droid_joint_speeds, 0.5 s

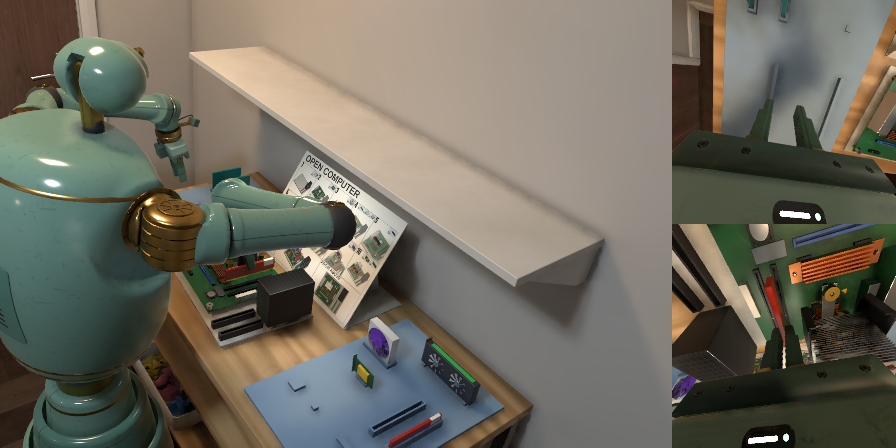R joints 91 25 -103 122 95 -104 -30, 400 -81 95, 25 -7 -97, 28 96 0, 6. L joints 77 65 -73 113 104 -98 64, 485 315 146, 20 -4 -98, -23 -97 0, 29. Torso joints 300. Base. Camera -404 -942 964, 68 51 -53, 66 -75 11

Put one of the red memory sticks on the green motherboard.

[-0.08, -0.02, -0.03, -0.05, -0.10, 0.03, -0.01, 1.00, 0.00, 0.00, 0.00, 0.00, 0.00, 0.00, 0.00, 0.74, 0.000, 0.000, 0.000, 0.000]
